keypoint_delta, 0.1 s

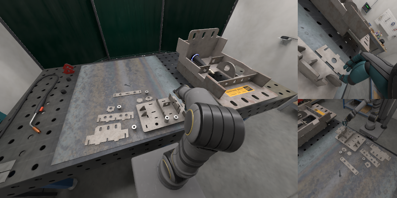R 267 532 410, -2 100 -2, 95 3 30, 19, tips 13 24 104, 17 55 105, 4 56 105. Base. Camera 628, 0 73 69, 100 0 0

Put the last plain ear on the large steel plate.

R483509492502501500511499502t500500500 B500500500
